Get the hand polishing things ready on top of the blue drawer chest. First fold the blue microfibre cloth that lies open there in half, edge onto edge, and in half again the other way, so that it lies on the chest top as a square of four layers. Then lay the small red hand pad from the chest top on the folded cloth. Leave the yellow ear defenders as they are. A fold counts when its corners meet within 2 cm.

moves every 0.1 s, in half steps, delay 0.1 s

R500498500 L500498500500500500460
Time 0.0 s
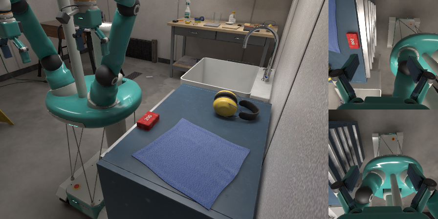C532 R370565436500600500411500545096e342524501 L443553426500600500411500545096e465523489

L508504492498494499460
L519514478492484498460
L530524467488474497500
L536530460486468498460
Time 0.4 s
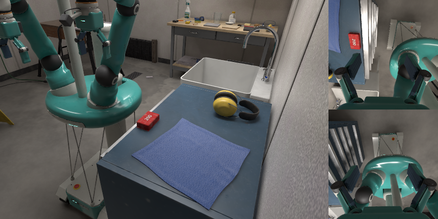C532 R370565436500600500411500545096e342524501 L446556423501600497407502538083e465523489

L537534456484466498460
L537536456483466495467
L539538457483466495500
L539540457483466495500
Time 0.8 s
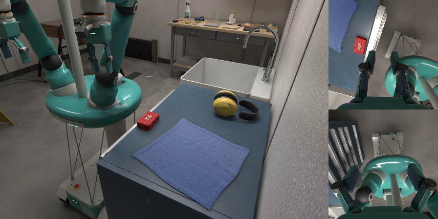C532 R370565436500600500411500545096e342524501 L454564414505599487401507513030e463522491

L539540457482466497500
L537542458482466497500
L537544458485466496500
L537544458485466496500
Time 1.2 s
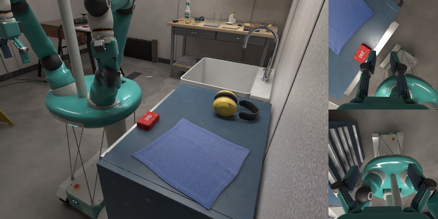C532 R370565436500600500411500545096e342524501 L462574404512597477401509487030e461521490

L537546458483466495500
L537546458483466495500
L536548460482466497500
L534552460484466498500
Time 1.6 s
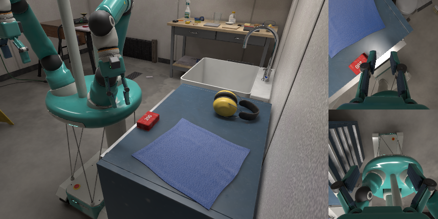C532 R370565436500600500411500545096e342524501 L470584395522593471408509461030e459521485

L534554460485466496500
L534554460483466495500
L534556462482466497500
L532556465484466498500
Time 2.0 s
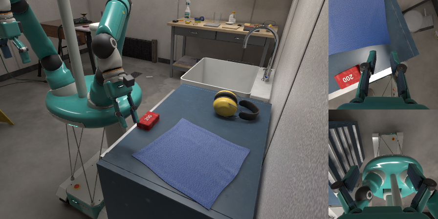C532 R370565436500600500411500545096e342524501 L478596387532589467421505438030e459522476

L527548470487472496500
L522538475488478497500
L513524485492486498500
L505508495
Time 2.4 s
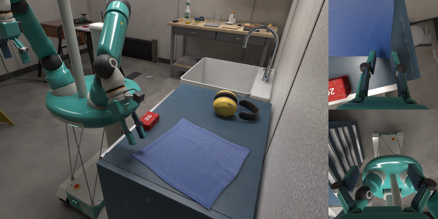C532 R370565436500600500411500545096e342524501 L483606381540585466435500424030e460525466

hold
hold
hold
hold
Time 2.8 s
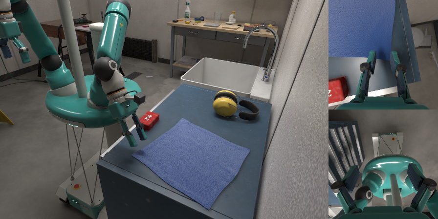C532 R370565436500600500411500545096e342524501 L484607380541585466436500423030e460525465

hold
L502496501
hold
L500496500
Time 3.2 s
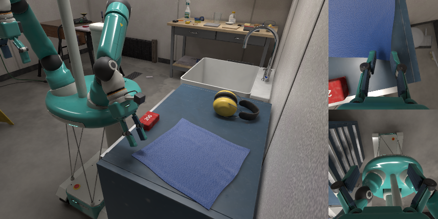C532 R370565436500600500411500545096e342524501 L484607380541585466436500424030e460525465

hold
hold
L500516500
L500532500
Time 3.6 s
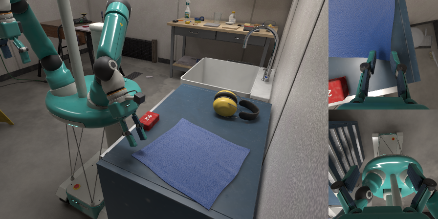C532 R370565436500600500411500545096e342524501 L484607380541585466436500423030e460525465

L500538500
L500532500
L499524502
L499518502
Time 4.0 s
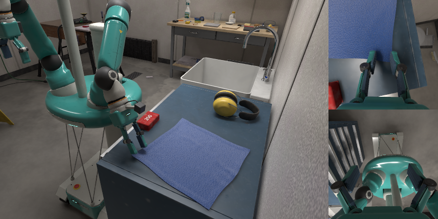C532 R370565436500600500411500545096e342524501 L484615380541585466436500423030e460526461

hold
L502502501
hold
hold
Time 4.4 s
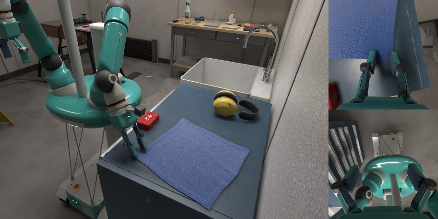C532 R370565436500600500411500545096e342524501 L484617380541585466436500424030e461527460

L500502500
L500504500
hold
hold
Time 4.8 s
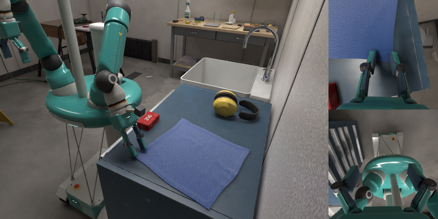C532 R370565436500600500411500545096e342524501 L484617380541585466436500424030e461527459

L503502503500498500490
L505500505500498500490
L506502508502500501490
L506502508
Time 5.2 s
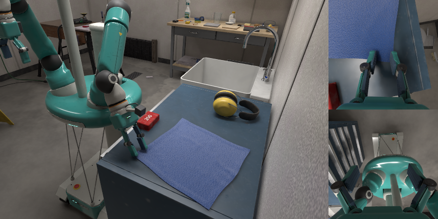C532 R370565436500600500411500545096e342524501 L484617381541584466436500423030e461527460

L506502508
L507502506
L507502506
L505502505499500502490
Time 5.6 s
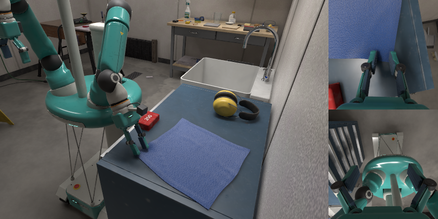C532 R370565436500600500411500545096e342524501 L485617382541585466436500423022e461527461

L503502503499500502490
L504500501500500500492
L508484494502500501494
L514464485503500503500
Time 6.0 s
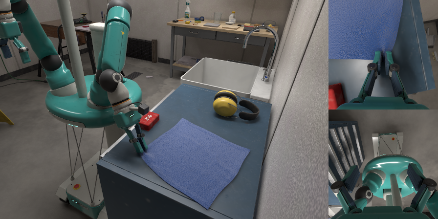C532 R370565436500600500411500545096e342524501 L486617382541585466436500423006e461527461

L523448477503500505500
L528440473505500505500
L532440467505500505500
L535444462506500508500
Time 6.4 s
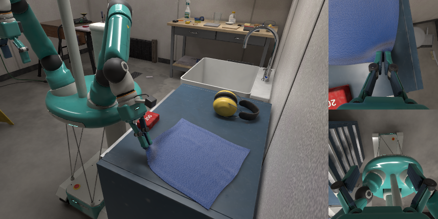C532 R370565436500600500411500545096e342524501 L491606377537587469436500423004e461527461

L540452459506500508500
L545462457506500508500
L543474456507500506500
L537484463505500505500
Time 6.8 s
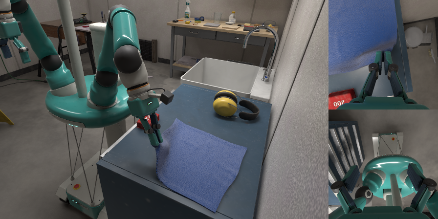C532 R370565436500600500411500545096e342524501 L500597368532591473436500423004e463531454

L522490479
L508494494500500500500
L500496500500500500500
hold
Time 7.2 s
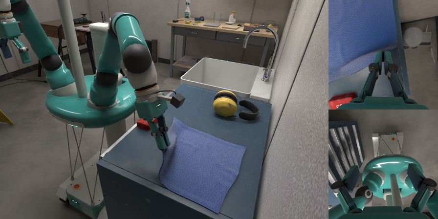C532 R370565436500600500411500545096e342524501 L504595364530592475436500423004e465536447

hold
hold
hold
L519490483498500499500
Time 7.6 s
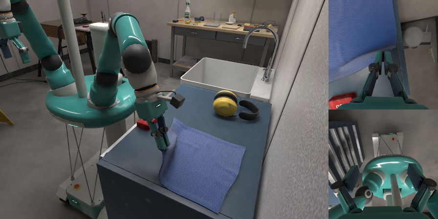C532 R370565436500600500411500545096e342524501 L504596364530592475436500423004e465536447

L540486461499500498500
L552490446497500497500
L558494439493500494500
L558502441489500487500
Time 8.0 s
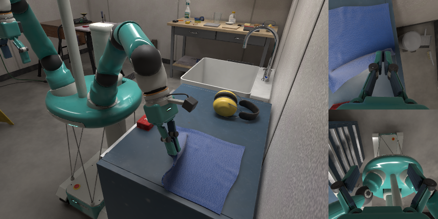C532 R370565436500600500411500545096e342524501 L512594355531591474436500423004e467543439

L555512445485500481500
L552520448480500476500
L549528449480500476500
L545542452481500478500
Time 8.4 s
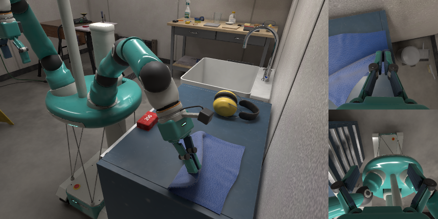C532 R370565436500600500411500545096e342524501 L524597343543583464436500423004e470553430

L541552457484500483500
L526556472
L512548487499502498526
L503526497
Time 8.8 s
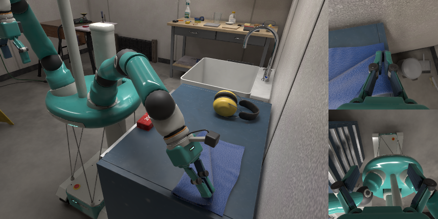C532 R370565436500600500411500545096e342524501 L531609336551575458436500423004e472561426

L502504501500500500500
L501494502
L497488503
L484468512503500505500
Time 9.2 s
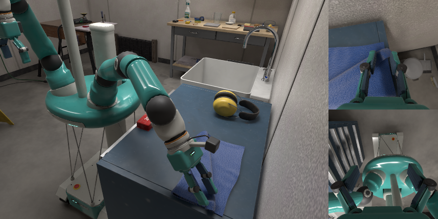C532 R370565436500600500411500545096e342524501 L531611336550575458436500423030e472563425

L472452525506498508500
L475454539505486505500
L485470548501472502500
L489484553500464500500
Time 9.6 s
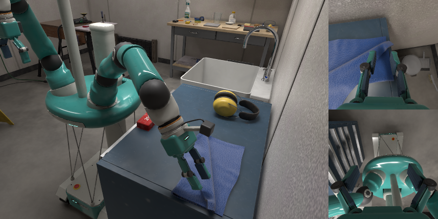C532 R370565436500600500411500545096e342524501 L527603342550578464441500419030e470556429

L489490555500462500500
L488492559501462498500
L487492563502462499500
L486494567502464501500
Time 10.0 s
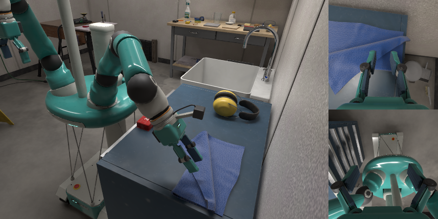C532 R370565436500600500411500545096e342524501 L524601354559578479466500406030e468548434

L485494568500462500500
L484498570500462500500
L483500570500462500500
L483506570501462498500
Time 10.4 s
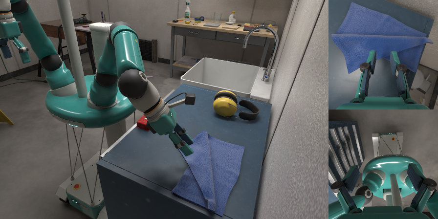C532 R370565436500600500411500545096e342524501 L521600369563577495493500400030e466542439

L484510572501462498500
L484512572502464501500
L483514568502466501500
L486518556500472500500
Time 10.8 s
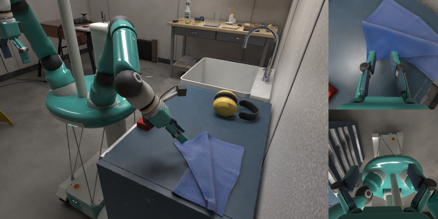C532 R370565436500600500411500545096e342524501 L517603384563577513520500402030e465538443

L490518543500478500500
L495510526
hold
hold
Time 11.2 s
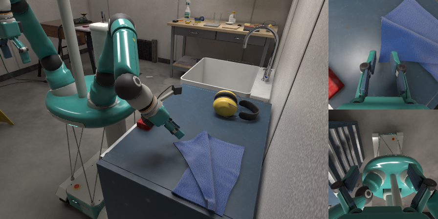C532 R370565436500600500411500545096e342524501 L515606391561576520532500405030e465536446

hold
L508514488500498500500
L515530475
L514540481
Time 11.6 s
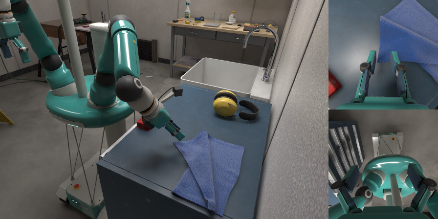C532 R370565436500600500411500545096e342524501 L516608390561576521533500406030e465538444

L506540493
L499532502500500500500
L499524502500500500493
L501512498
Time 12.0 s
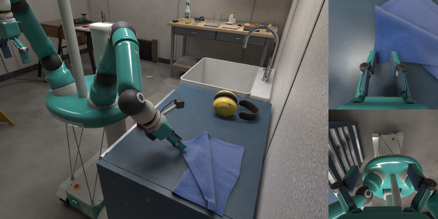C532 R370565436500600500411500545096e342524501 L517616388561576522533500406030e467542440

L502502494500500500490
L504502493
L504502493499500502490
L504502493499500502490
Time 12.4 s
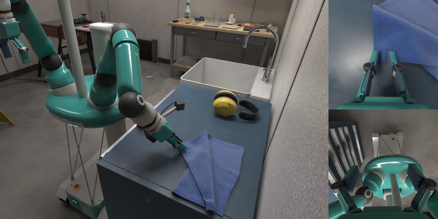C532 R370565436500600500411500545096e342524501 L518617387561576522533500406018e467543438

L504504493500500500493
L504504495500502500495
L504502495
L503502497
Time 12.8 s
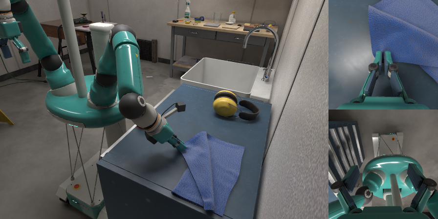C532 R370565436500600500411500545096e342524501 L518617385561576521533500406004e467544437

L502500499
L510482501499504504500
L521460500498512506500
L531444502498518508500
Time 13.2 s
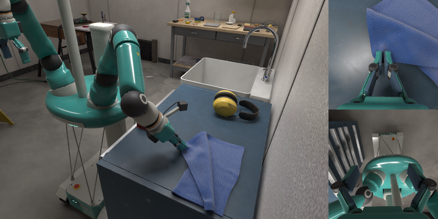C532 R370565436500600500411500545096e342524501 L520615385560577520531500405004e467544438

L534438503497522510500
L539442503497524512500
L539452501497524512500
L537464500497522510500
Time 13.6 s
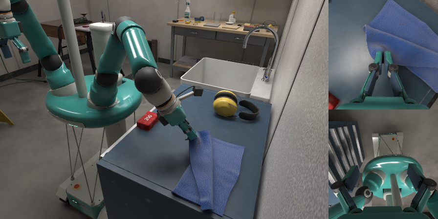C532 R370565436500600500411500545096e342524501 L527603385556582508515500401004e469539445

L531474500500520508500
L516486500
L506494502499504502500
L500498500
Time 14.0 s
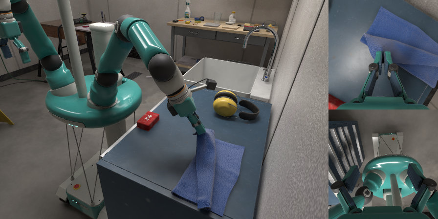C532 R370565436500600500411500545096e342524501 L533599385553585502504500400004e470538448

hold
hold
L512492501499508504500
L527486501500516508500
L539484503501522513500
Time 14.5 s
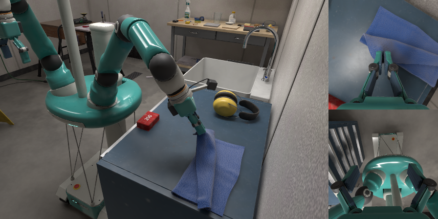C532 R370565436500600500411500545096e342524501 L533598385551586500501500400004e471538449

L541490501501526513500
L544492500501528511500
L544496500502528509500
L542502499502528509500
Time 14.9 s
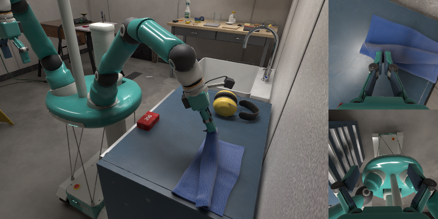C532 R370565436500600500411500545096e342524501 L542596385543590493483500401004e475541448

L544508500502528507500
L549516501501530504500
L556524501500528500500
L560540500499522498500
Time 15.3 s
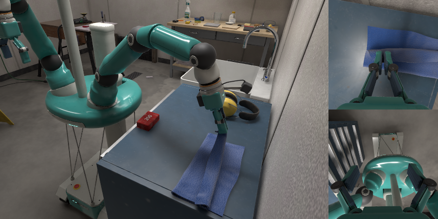C532 R370565436500600500411500545096e342524501 L552598385535592485462500407004e482548447

L556554501497514495500
L541556501
L524544503499502498526
L513522506
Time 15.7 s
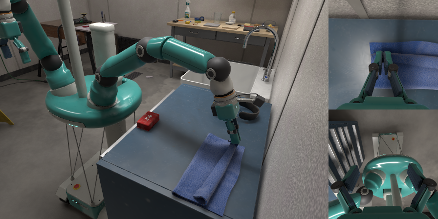C532 R370565436500600500411500545096e342524501 L563609385535592481452500412004e489556445

L506504508
L504494507
L504488507500500500540
L501466504500500500540
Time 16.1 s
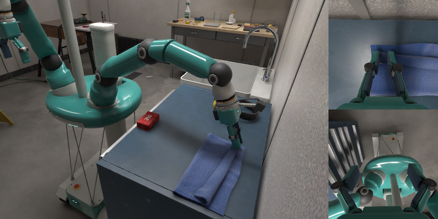C532 R370565436500600500411500545096e342524501 L565612387536591480452500412023e490557446

L494446498499500498540
L475456485494500490535
L454480473491500481500
L438492462488500476500
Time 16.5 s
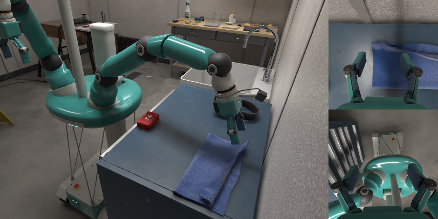C532 R370565436500600500411500545096e342524501 L563604386539590479452500412078e487553447

L427494457486500475500
L422502453486500475500
L422512453488500478500
L431520458489500480500
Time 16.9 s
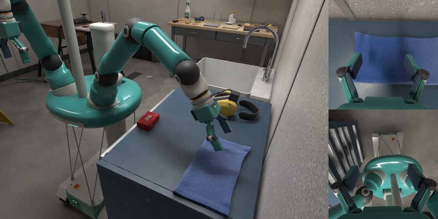C532 R370565436500600500411500545096e343524501 L548604377554579471452501412085e476540450

L448524469492500485500
L468522481494500492500
L488512492
hold
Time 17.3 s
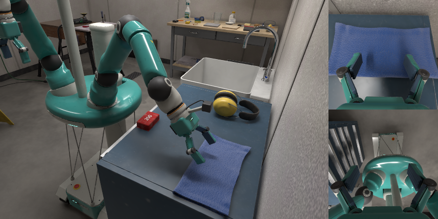C532 R370565436500600500411500545096e342524501 L536609369563570466452500412085e472538449

hold
hold
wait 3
L501496502
hold
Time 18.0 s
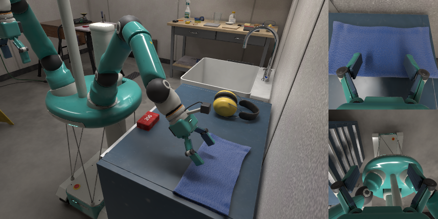C532 R370565436500600500411500545096e342524501 L536609369563570466452500412085e472538448

hold
L500498500
L508496508501500502460
L525488528507498512460
L543482547511498520460
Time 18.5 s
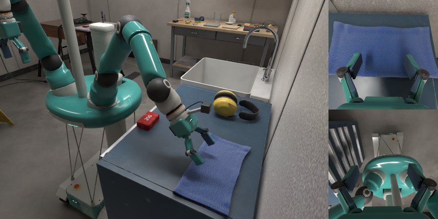C532 R370565436500600500411500545096e342524501 L537609370562570466452500412085e472538449

L554482561512500524500
L557488564514500525460
L557496562514500525464
L554504559512500524500
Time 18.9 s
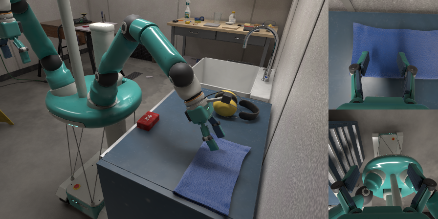C532 R370565436500600500411500545096e342524501 L548606382550582473453500412052e476539452

L549506555509500519500
L539514546508500515500
L522530527
L506540508
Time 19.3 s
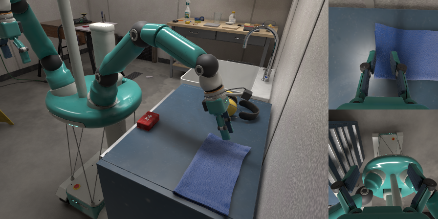C532 R370565436500600500411500545096e342524501 L558608394537591480453500412030e483544453

L500538500
L500524500
hold
L500500500500500500493
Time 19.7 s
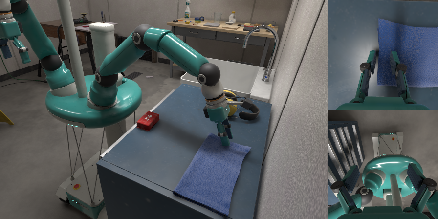C532 R370565436500600500411500545096e342524501 L559616394536591481453500412030e485546452

L497498495
L496500493500500500485
L496500493
L496498493500500500490
